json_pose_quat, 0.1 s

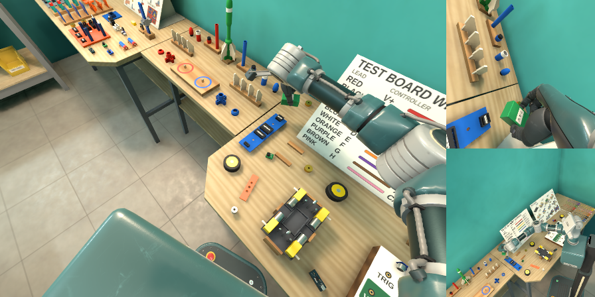R 666 63 874, 7 -35 -93, 98 21 0, 18, tips 15 24 124, 15 69 125, 6 45 63, -10 42 56, -22 41 51. Base. Head 28 58. Camera 115 31 1354, 46 25 -85, 48 -88 0
{"arm": {"position": [0.666, 0.063, 0.874], "rotation": [0.140, 0.616, 0.767, -0.115], "gripper": 0.018, "thumb": [0.015, 0.024, 0.124], "index": [0.015, 0.069, 0.125], "middle": [0.006, 0.045, 0.063], "ring": [-0.010, 0.042, 0.056], "little": [-0.022, 0.041, 0.051]}, "base": [0.000, 0.000, 0.000], "head": [0.496, 1.017]}

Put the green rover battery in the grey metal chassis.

{"arm": {"position": [0.633, 0.076, 0.917], "rotation": [0.148, 0.471, 0.858, -0.142], "gripper": 0.003, "thumb": [0.017, 0.045, 0.118], "index": [0.018, 0.048, 0.119], "ring": [-0.010, 0.044, 0.055], "little": [-0.021, 0.041, 0.052]}}
